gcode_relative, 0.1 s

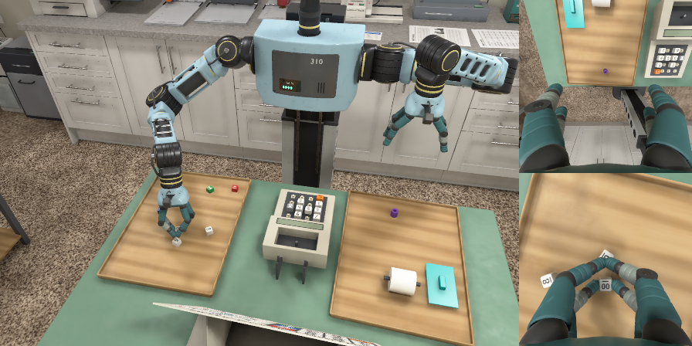R 543 -286 32, 40 12 -91, 28 -96 0, 0, tips 19 -5 130, 19 6 130, -19 15 130, -19 -16 131. L 357 313 300, 0 0 -100, 0 -100 0, 112, tips 19 66 131, 19 -66 131, -19 -66 131, -19 66 131. Base. Camera 1225 159 909, -73 -20 -66, -24 97 -4

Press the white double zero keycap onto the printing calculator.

T1 G91 G1 X-0.6 Y-0.5 Z4.0 A0.0 B0.1 C0.5 S0.1
